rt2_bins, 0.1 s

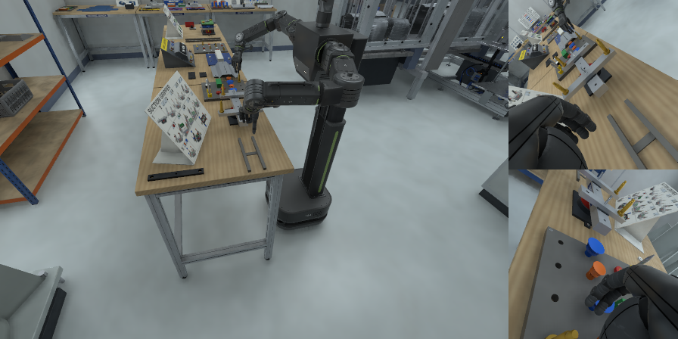R 347 -538 983, 0 1 -100, 51 86 0, 41, tips 12 13 104, 20 66 105, 5 66 105, -8 33 56, -18 32 50. L 468 355 1092, 0 0 -100, 1 100 0, 64, tips 12 -1 105, 17 -77 105, 4 -77 105, -11 -78 102, -23 -79 90. Base. Camera 663 1138 1595, -19 -71 -67, -97 24 2

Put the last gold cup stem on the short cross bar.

0 128 128 128 128 128 128 126 128 128 128 128 128 128 128 128 128 128 128 128 128 128 128 128 128 128 128 128 128 52 128 128 128 128 128 128 128 128 128 128 128 128 128 128 128 128 128 128
